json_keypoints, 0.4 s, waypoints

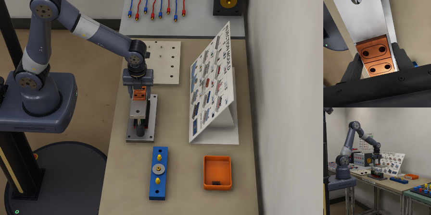R 468 -18 149, 0 0 -100, 100 2 0, 56. Base. Camera 698 -1220 1523, -8 64 -77, 100 8 -4
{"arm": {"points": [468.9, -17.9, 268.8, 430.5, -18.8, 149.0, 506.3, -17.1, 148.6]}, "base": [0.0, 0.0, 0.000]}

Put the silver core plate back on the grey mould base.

{"arm": {"points": [469.2, -18.5, 262.2, 436.3, -19.3, 142.4, 501.0, -17.8, 142.1]}}
